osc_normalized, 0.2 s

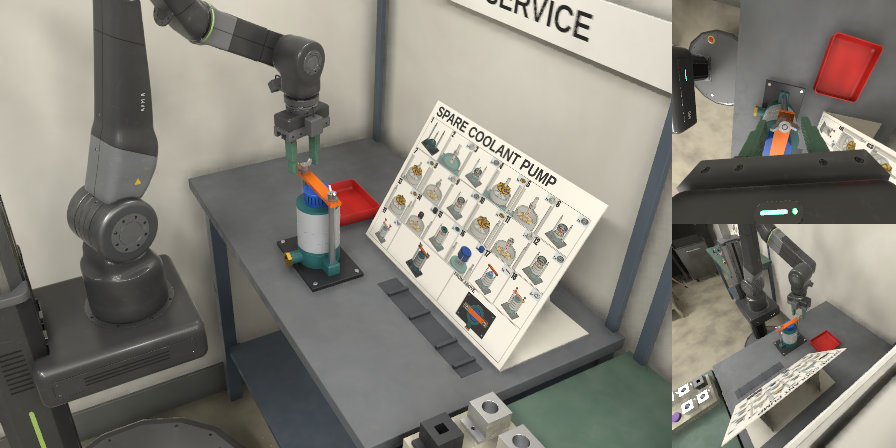R 462 68 210, 0 0 -100, 95 30 0, 48. Base. Camera -43 -1059 873, 38 74 -55, 89 -46 0

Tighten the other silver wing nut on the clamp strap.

[0.004, 0.002, -0.003, 0.000, -0.001, 0.660, 0.13, 0.000, 0.000, 0.000]
